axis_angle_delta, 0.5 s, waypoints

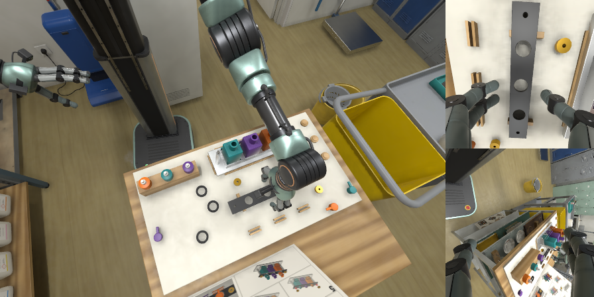R 188 -76 196, -3 76 -65, 1 65 76, 126, tips 0 -75 146, 12 74 147, -12 74 147. L 545 449 72, 1 0 -100, -98 -21 -1, 62, tips 0 40 145, 12 -39 147, -12 -38 146. Base. Camera 628 252 692, -37 11 -92, 17 98 5

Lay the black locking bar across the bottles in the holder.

right position: 0.0 0.0 0.0; rotation: -0.48 0.87 0.13 0.1; thumb: 0.0 0.0 0.0; index: 0.0 0.0 0.0; middle: 0.0 0.0 0.0
left position: -0.2 0.1 -2.5; rotation: -0.49 0.87 0.03 0.2; gripper: 5.6; thumb: 0.0 -0.3 0.0; index: 0.0 0.3 0.0; middle: 0.0 0.3 0.0
base: 0.0 0.0 0.0
